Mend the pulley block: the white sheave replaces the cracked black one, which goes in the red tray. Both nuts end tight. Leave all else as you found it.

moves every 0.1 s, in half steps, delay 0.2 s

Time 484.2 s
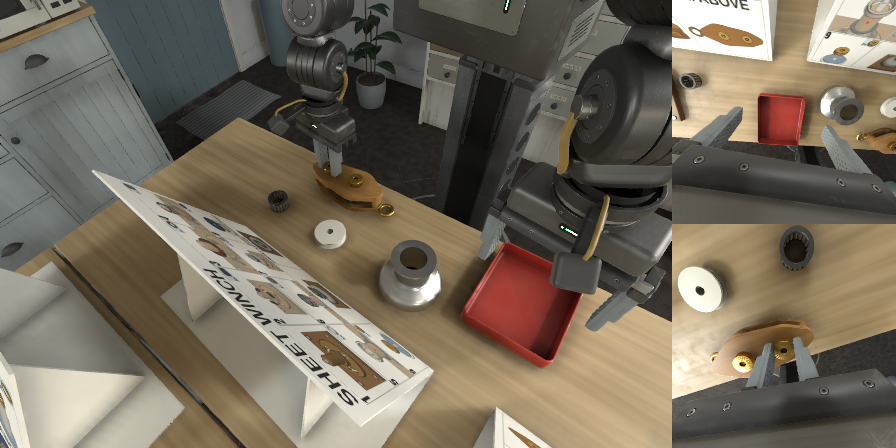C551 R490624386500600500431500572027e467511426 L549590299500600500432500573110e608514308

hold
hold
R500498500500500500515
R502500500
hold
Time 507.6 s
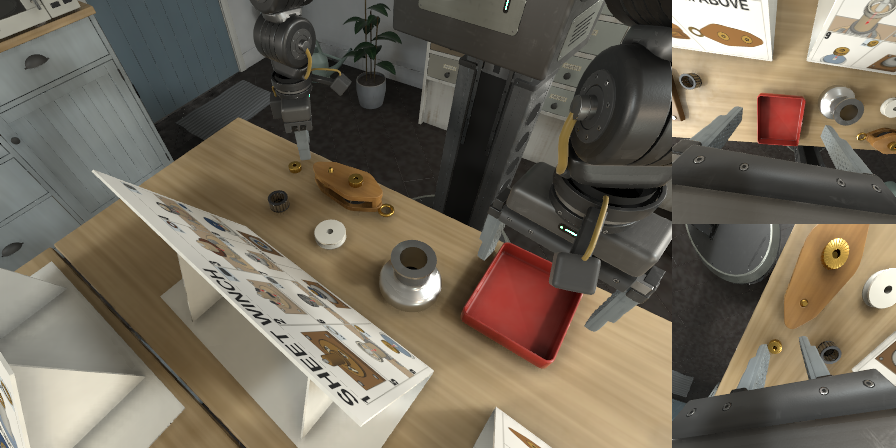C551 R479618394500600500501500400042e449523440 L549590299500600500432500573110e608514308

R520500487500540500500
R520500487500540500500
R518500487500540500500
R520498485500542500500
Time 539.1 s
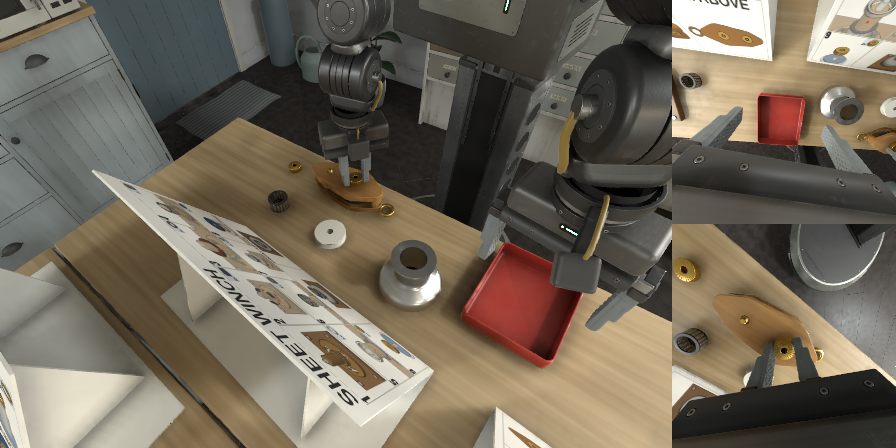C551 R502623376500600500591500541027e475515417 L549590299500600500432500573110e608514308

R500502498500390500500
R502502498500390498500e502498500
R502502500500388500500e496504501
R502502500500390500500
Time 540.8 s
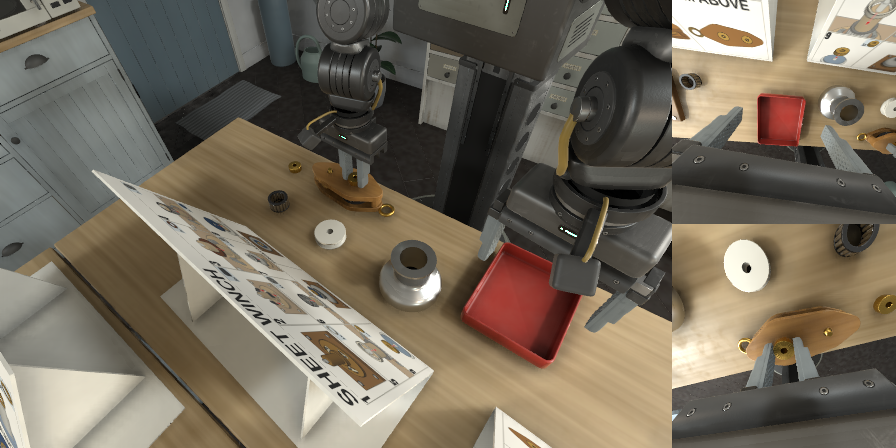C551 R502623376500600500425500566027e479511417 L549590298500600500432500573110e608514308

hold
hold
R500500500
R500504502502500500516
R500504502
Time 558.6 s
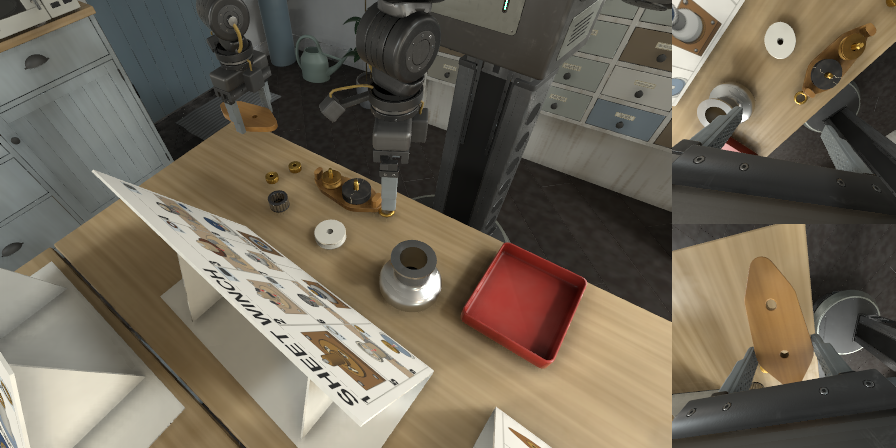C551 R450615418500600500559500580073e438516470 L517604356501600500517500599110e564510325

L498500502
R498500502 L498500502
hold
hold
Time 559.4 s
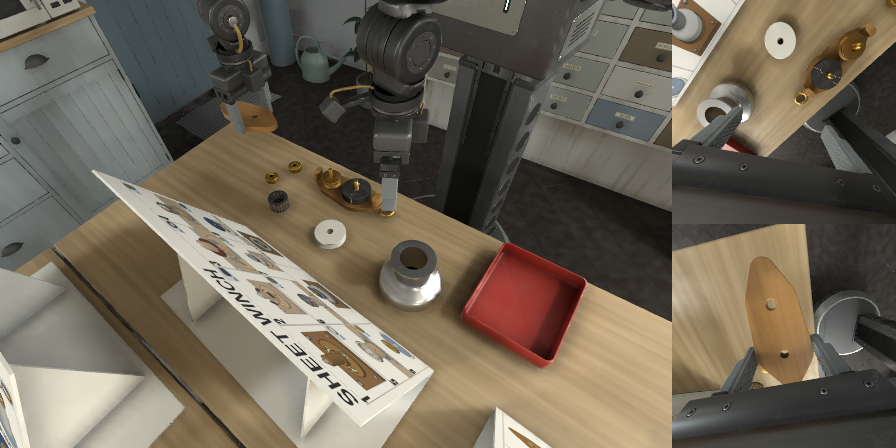C551 R450615418500600500559500580073e438516470 L517604356501600500517500599110e564510325

L457540560500538500500e438520545
L457542560500538502500e439524547
L459542557500534502500
L469544544500528502500
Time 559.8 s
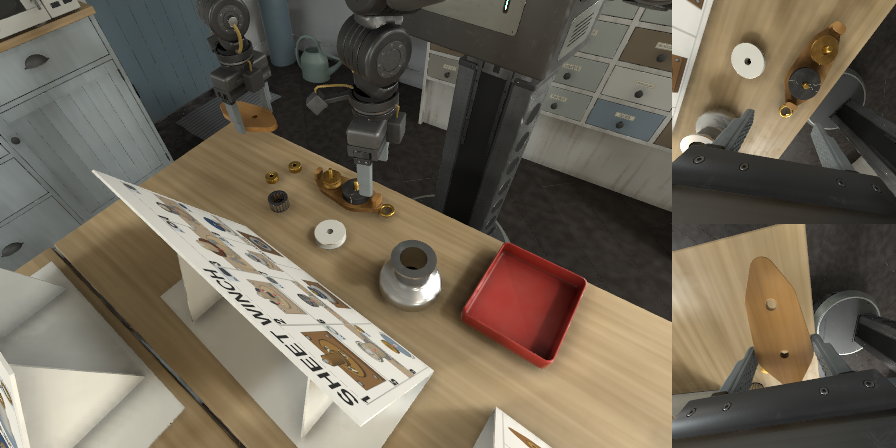C551 R450615418500600500559500580073e438516470 L508613368501600500543500590080e549516335

L482544525500520500500
L494530511500512500500
hold
L502500500
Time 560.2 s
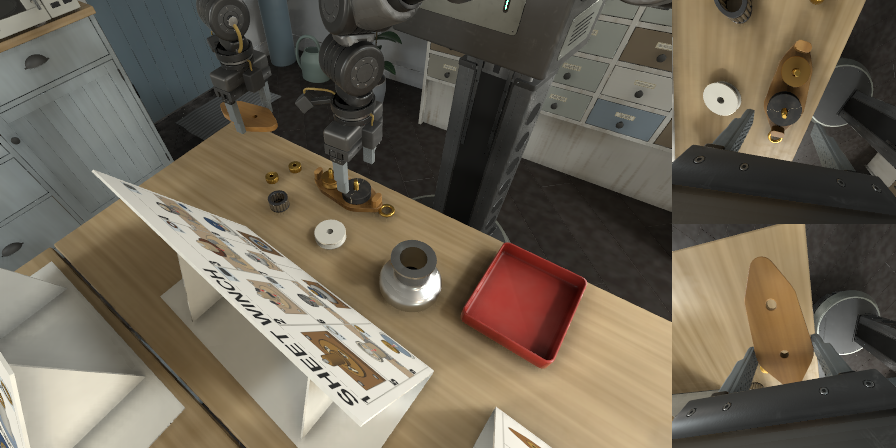C551 R450615418500600500559500580073e438516470 L503622376501600500559500581080e541522340

hold
hold
hold
hold
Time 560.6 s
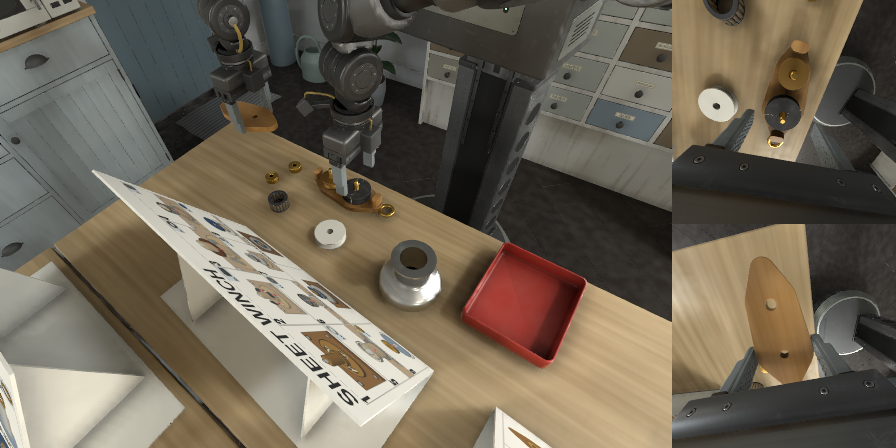C551 R450615418500600500559500580073e438516470 L503622376500600500560500580080e542522340

L502500498
hold
hold
hold
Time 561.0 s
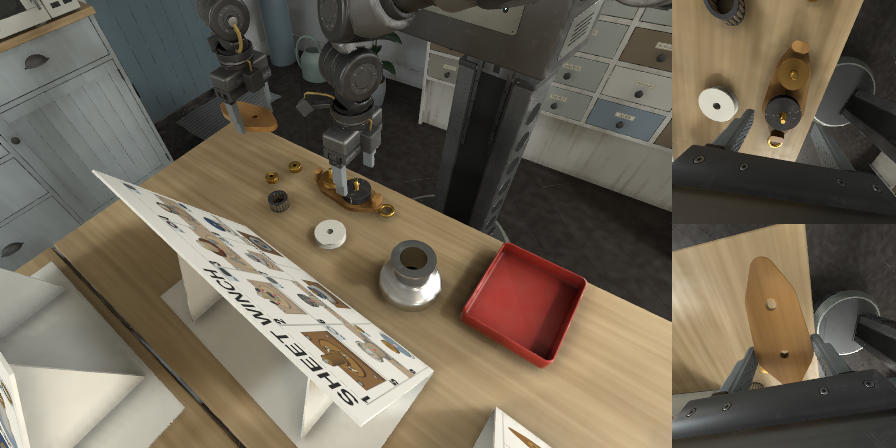C551 R450615418500600500559500580073e438516470 L503622376500600500559500580080e542522340

L500516500500500500492
L500532500
L498540500
L498538500
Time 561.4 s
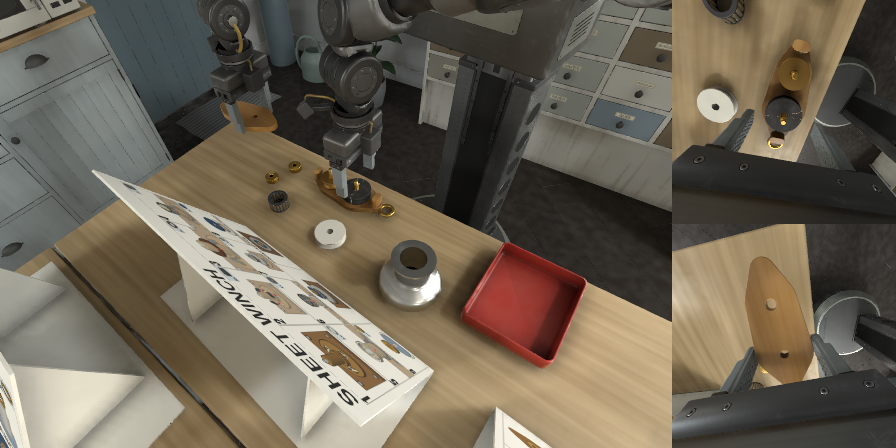C551 R450615418500600500559500580073e438516470 L503625376500600500559500580074e541524340

L498530500
L500520500
L500510500
L502504500
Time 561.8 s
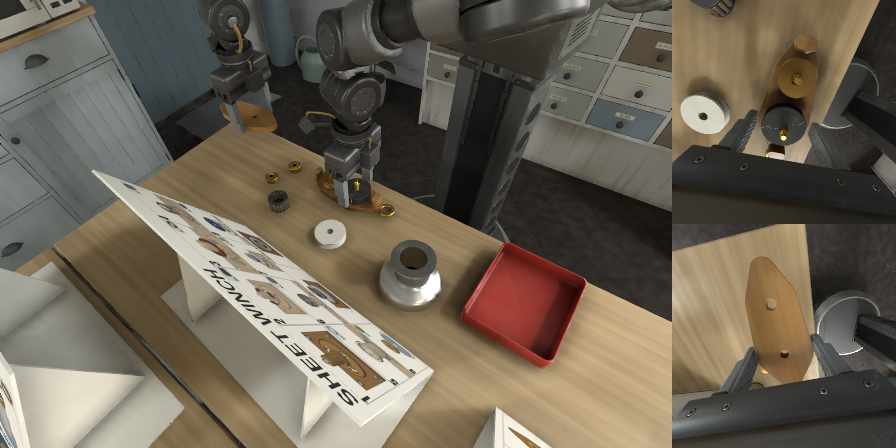C551 R450615418500600500559500580073e438516470 L502632376500600500559500580072e539530340

hold
L500500500500500500460
L500500500500500500460
L500500500500500500460
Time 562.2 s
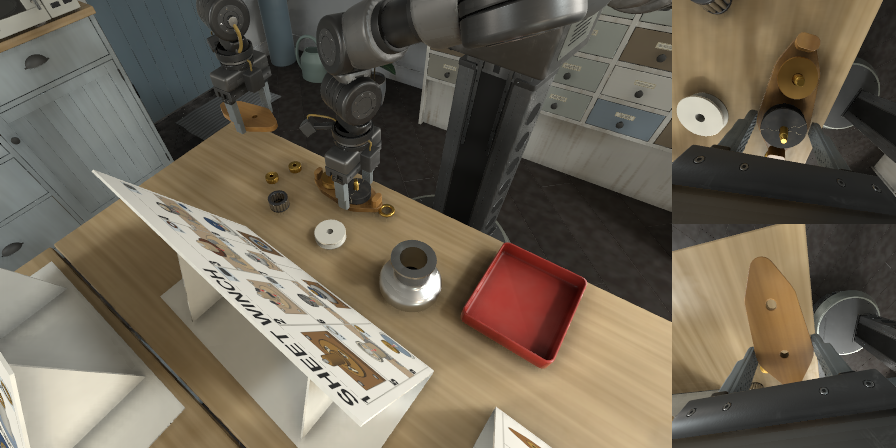C551 R450615418500600500559500580073e438516470 L502632376500600500559500580072e539530340

L500498500500500500460
L500498500500500500490
L500500500500500500490
L502500500500500500490
hold
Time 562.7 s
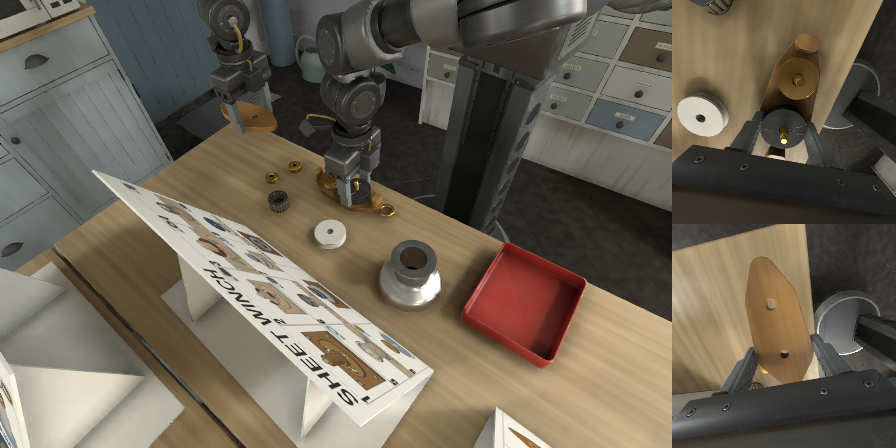C551 R450615418500600500559500580073e438516470 L502632376500600500560500580056e539530340

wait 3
L500494500
L500488500
L502482500e504482501
L502480500e504482501
L502480500e504482501
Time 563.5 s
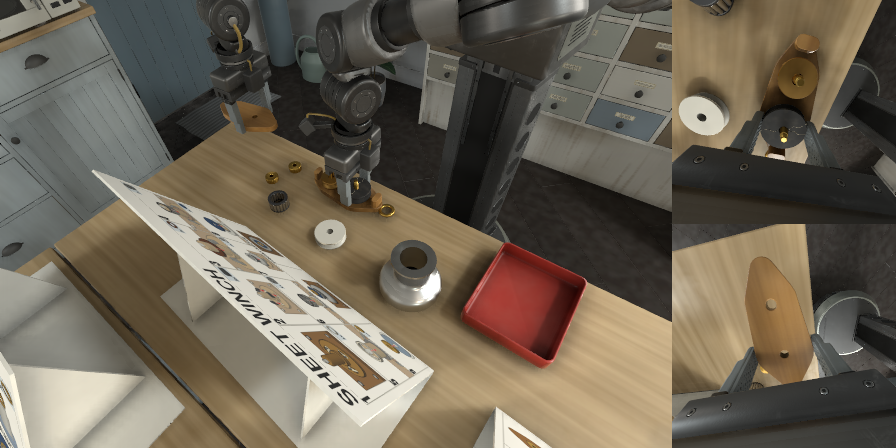C551 R450615418500600500559500580073e438516470 L502631376500600500559500580056e540528340

L502482500
L502488500
hold
hold
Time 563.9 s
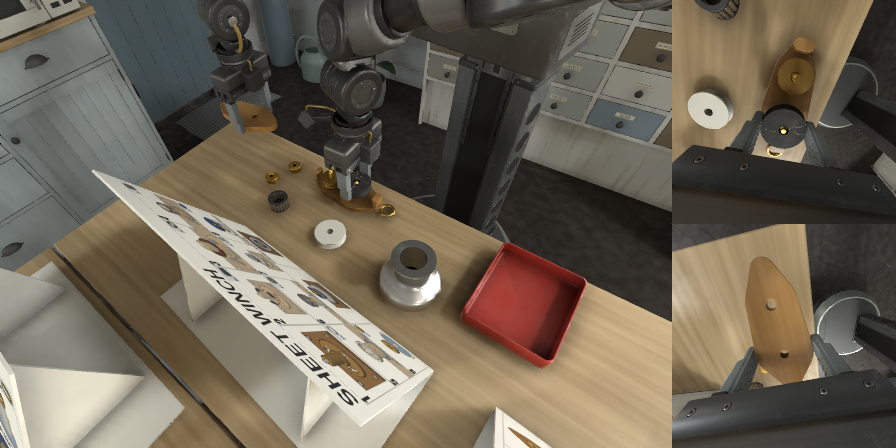C551 R450615418500600500559500580073e438516470 L502627376500600500560500580056e541525340

hold
hold
hold
L502500502
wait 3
L500476500
L500452498
L507436495
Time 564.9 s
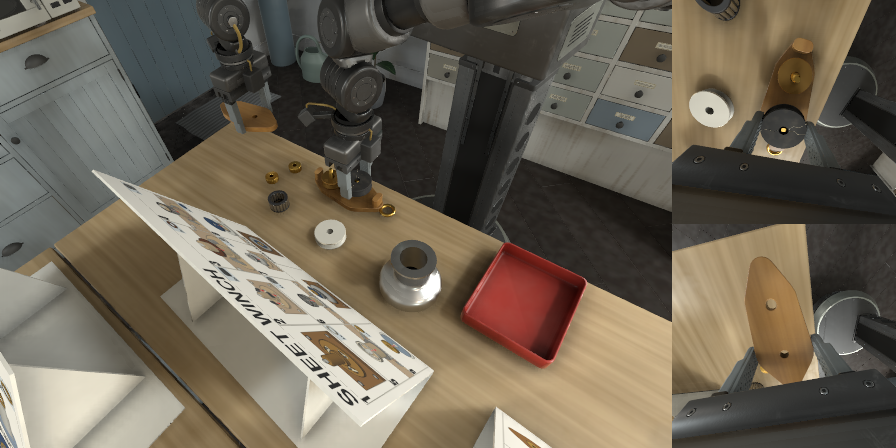C551 R450615418500600500559500580073e438516470 L503627376500600500560500580056e541524340

L520438489
L542448473e546454472
L562462455e562462455
L573478439e572476444
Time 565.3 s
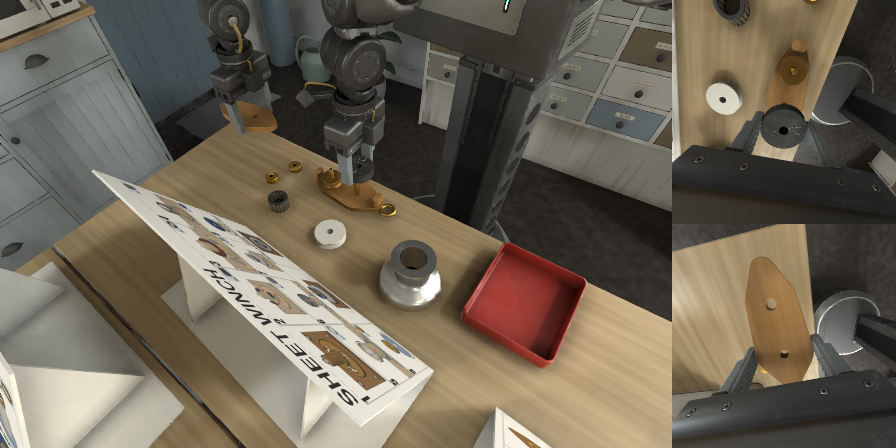C551 R450615418500600500559500580073e438516470 L505614374500600500559500580056e547515337

L574492431e575490439
L575500427e579496440
L575502427e584498444
L575502429e587500449
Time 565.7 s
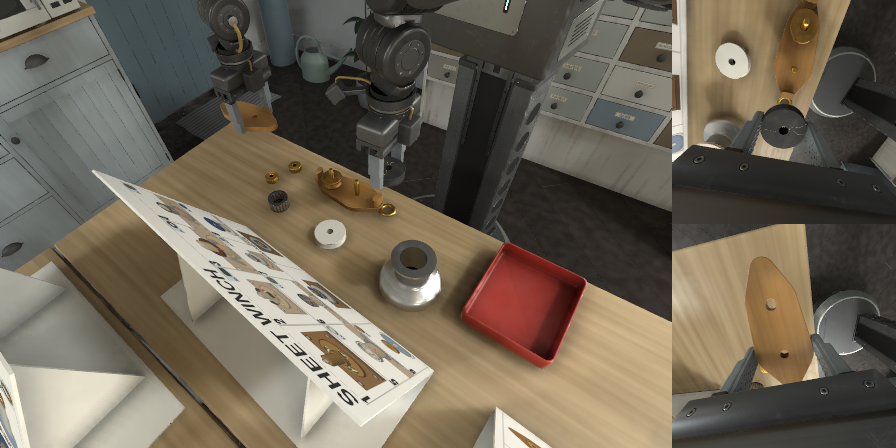C551 R450615418500600500559500580073e438516470 L520611362500600500559500580056e563512325

L574500431e588502453
L574498433e592504456
L574498433e595504462
L574500431e596506468
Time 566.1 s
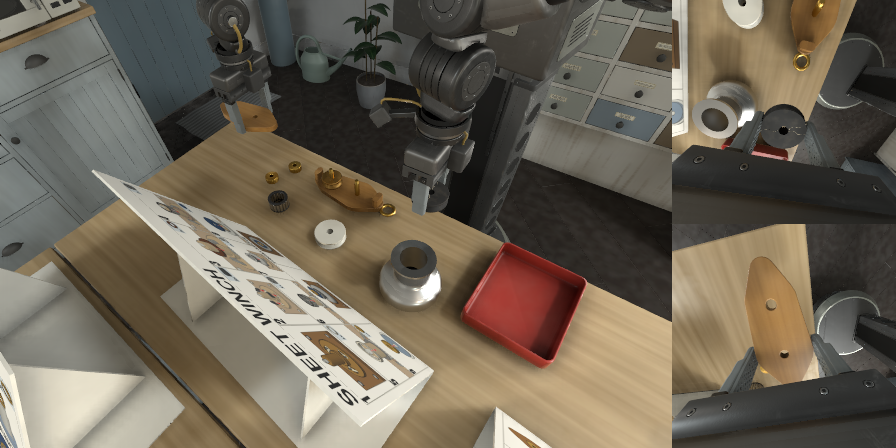C551 R450615418500600500559500580073e438516470 L535611347500600500560500580056e582512315

L573498427e601508473
L573498425e602512479
L573504427e599516484
L563522429e581528485
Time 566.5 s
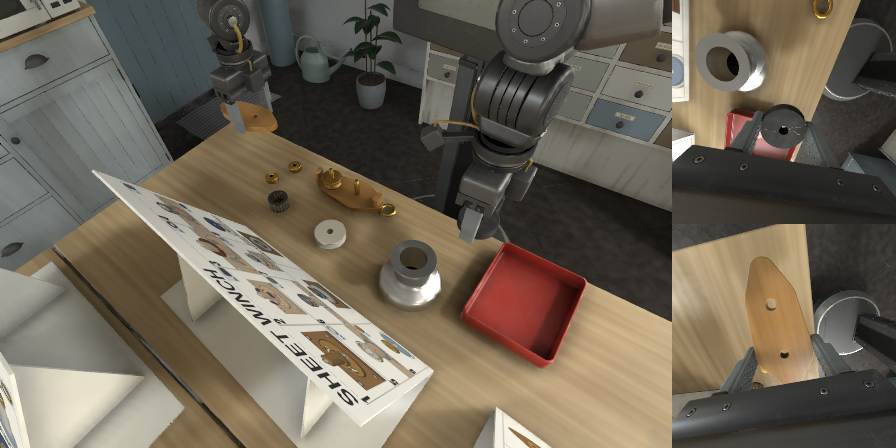C551 R450615418500600500559500580073e438516470 L549611334500600500560500580056e597514310

L548544433
L534566448e536562482
L522578464e519568483
L511576482
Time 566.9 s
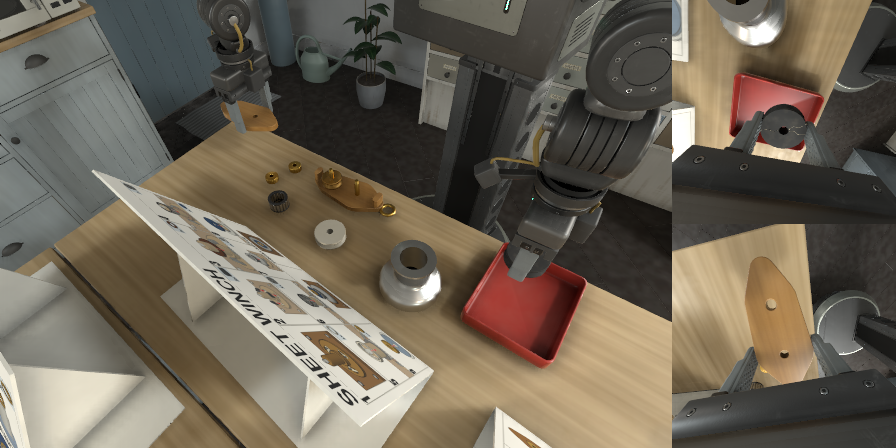C551 R450615418500600500559500580073e438516470 L563617318500600500560500580056e616523305

L501560494e494550489
L498538500e497538492
L498520502e501526496
L498510502
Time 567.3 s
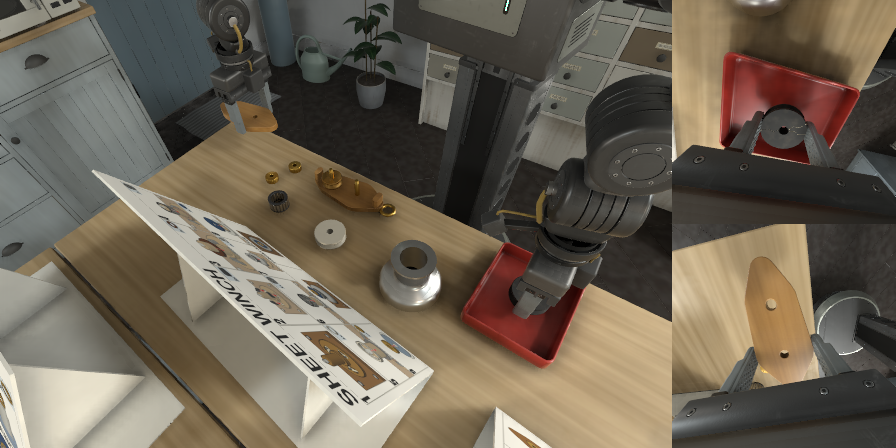C551 R450615418500600500559500580073e438516470 L565630315501600500560500580056e616532303

L500508502
L500506500
hold
hold
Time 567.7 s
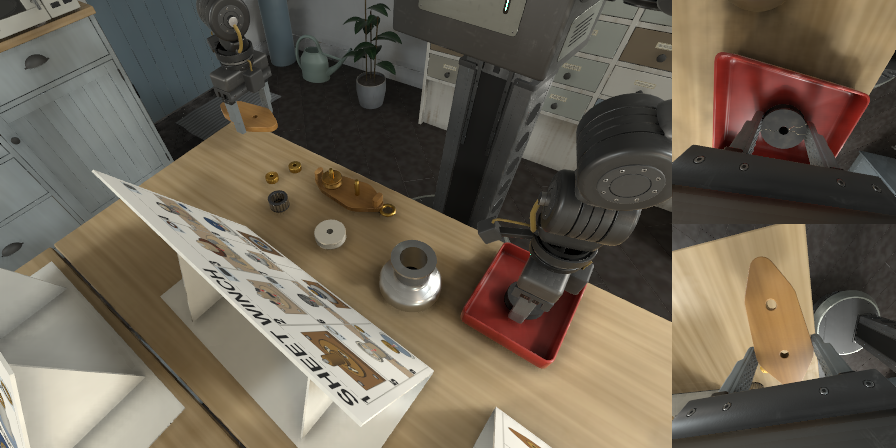C551 R450615418500600500559500580073e438516470 L564634315500600500560500580056e616536303

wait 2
L500500502500500500520
hold
L500500500
hold
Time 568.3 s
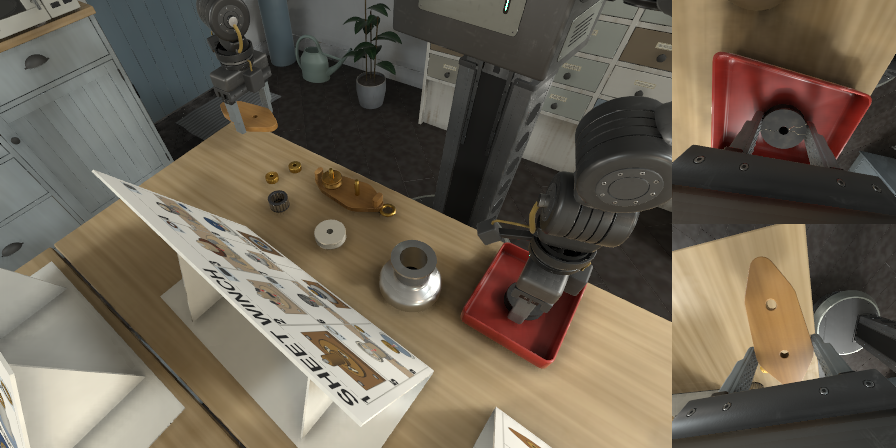C551 R450615418500600500559500580073e438516470 L564634315500600500559500580063e616536303

hold
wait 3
L502460500
L500422502
L489400510
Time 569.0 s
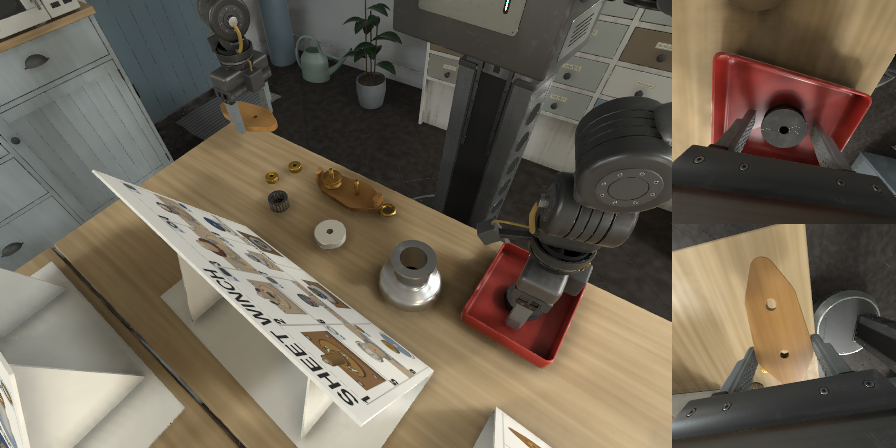C551 R450615418500600500559500580073e438516470 L564634315500600500560500580076e616536303

L475406522
L447426533e449446512
L423452539e417454514
L410474541
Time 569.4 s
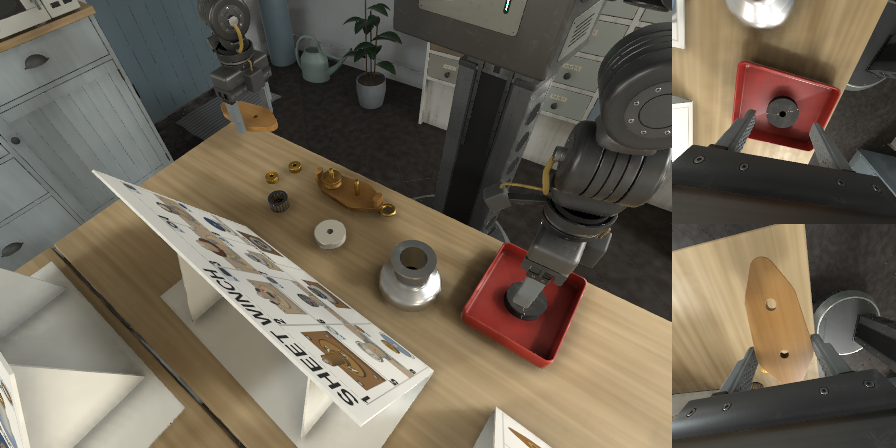C551 R450615418500600500559500580073e438516470 L561614318500600500559501580076e615524305

L413492541
L419502540
L419502538
L417502538
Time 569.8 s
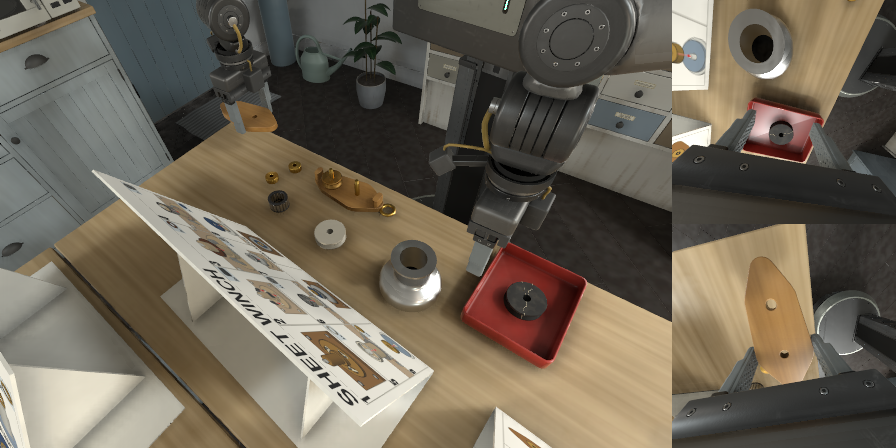C551 R450615418500600500559500580073e438516470 L545610325501600500559500580076e599520307

L415502540e414496530
L415500540e416494534
L419498536e423498535
L420498533e427502536
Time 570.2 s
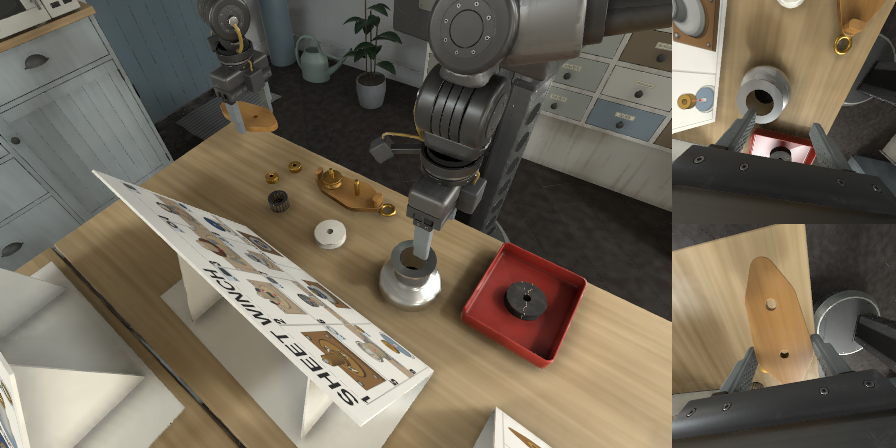C551 R450615418500600500559500580073e438516470 L526611334501600500559500580076e577519314

L420500533e426504543
L419502538e427504547
L417506540
L433514535
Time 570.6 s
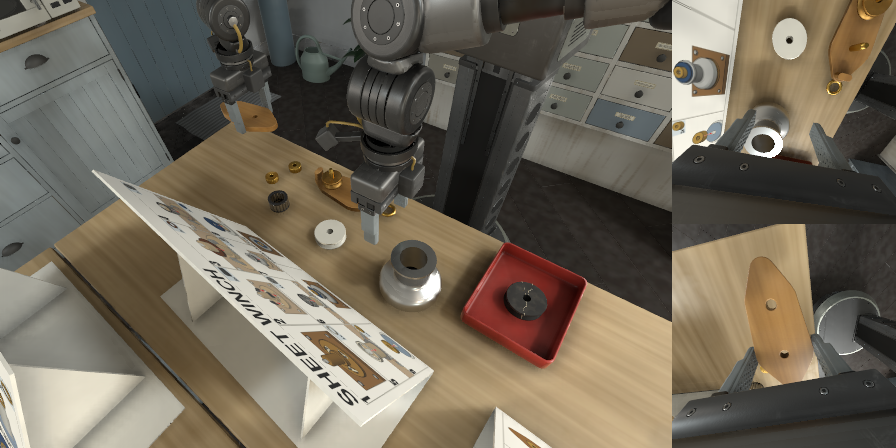C551 R450615418500600500559500580073e438516470 L509610341501600500559500580076e561520323

L450524527
L463530522
L467536522
L471556523
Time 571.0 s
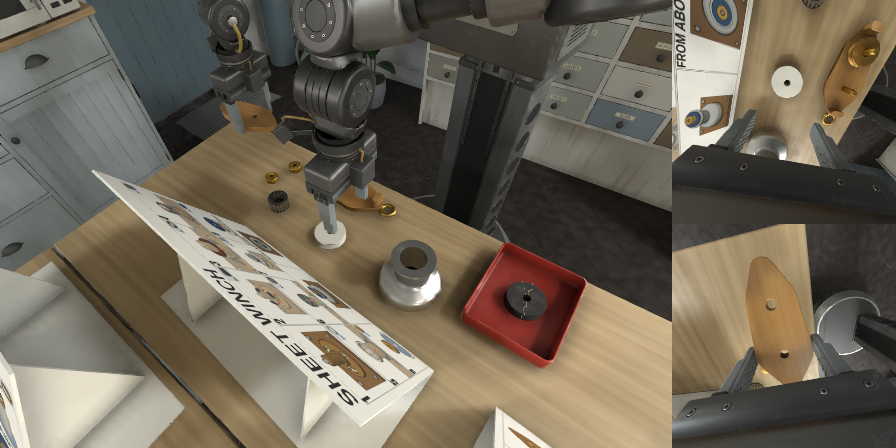C551 R450615418500600500559500580073e438516470 L496614348501600500560500580076e550524330

L475576522
L484574515
L493560505
L500538500
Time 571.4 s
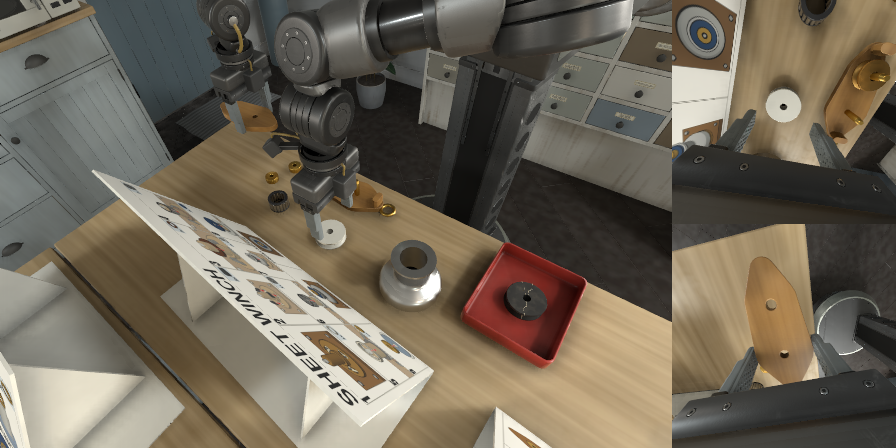C551 R450615418500600500559500580073e438516470 L491624352501600500559500580076e544531334

L502522500
L500512500
L500510500
hold
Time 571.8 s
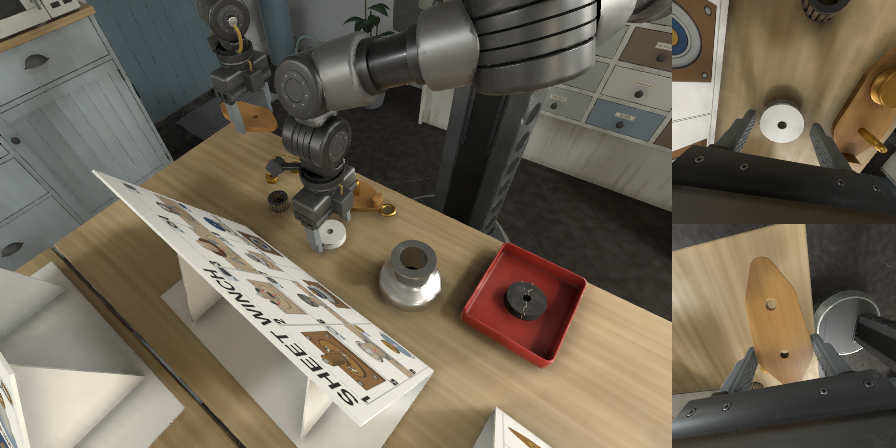C551 R450615418500600500559500580073e438516470 L490634353500600500559500580076e542538334

hold
L500500500500500500460
L500500500500500500460e498494502
L500500500500500500460
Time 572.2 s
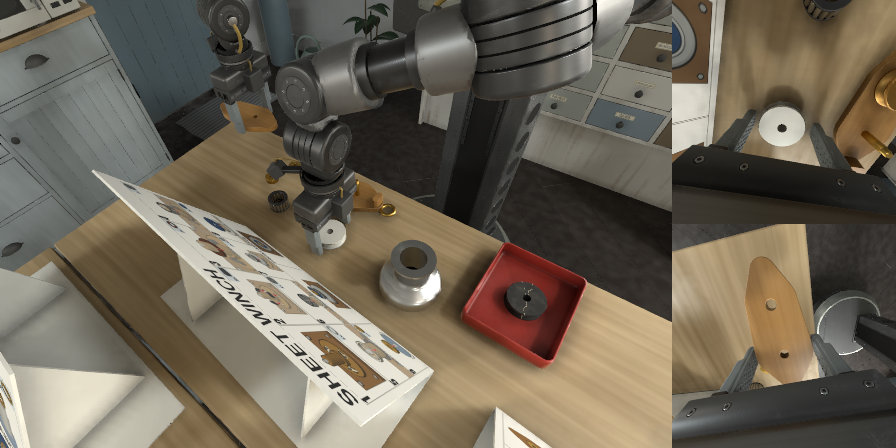C551 R450615418500600500559500580073e438516470 L490635353500600500560500580076e542539334

L500498500500500500460
L500500500500500500490
L500498500500500500490
L500498500500500500490
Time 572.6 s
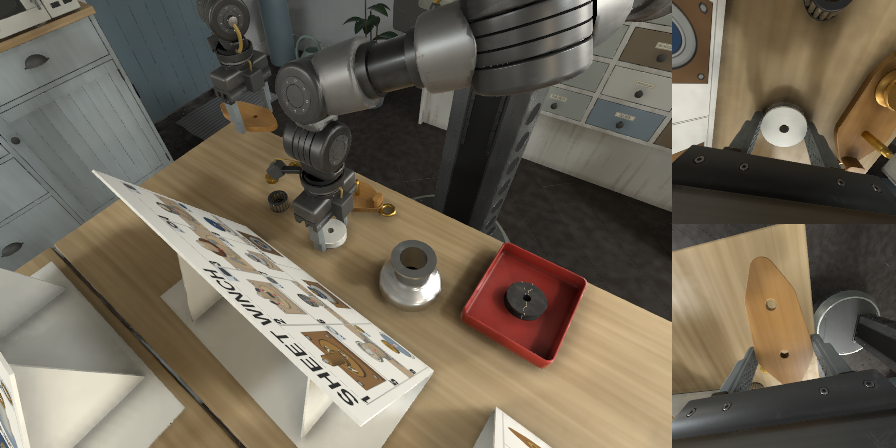C551 R450615418500600500559500580073e438516470 L490635353500600500559500580057e542538335

hold
hold
hold
L502500500
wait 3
L500478500
L502454500
